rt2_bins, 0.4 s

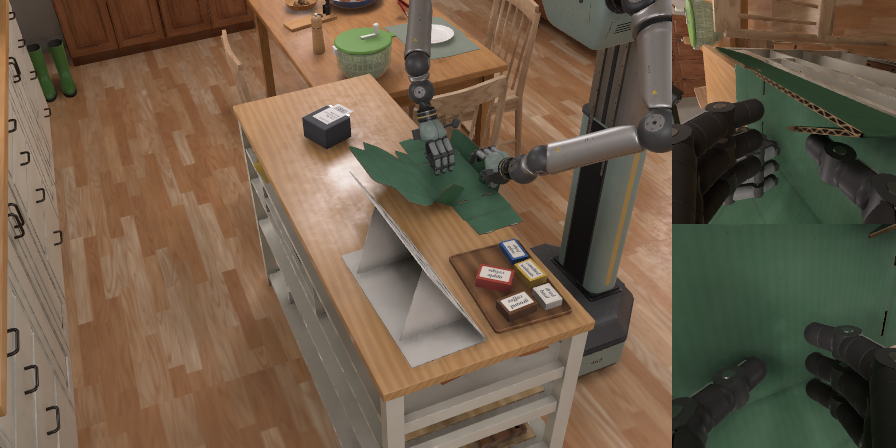R 488 -33 29, -2 50 -87, -5 86 50, 27, tips 0 -22 144, 23 23 147, 0 23 147, -23 23 147. L 402 66 66, 0 -86 -50, 0 50 -86, 30, tips 0 25 145, 23 -23 146, 0 -23 146, -23 -23 146. Base. Camera 1318 1542 1259, -23 -74 -63, -93 35 -7

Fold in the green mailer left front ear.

0 128 128 128 128 128 128 153 128 128 128 128 128 128 128 128 128 128 128 128 126 128 129 128 128 128 194 128 128 128 128 128 128 128 128 128 128 128 128 128 128 128
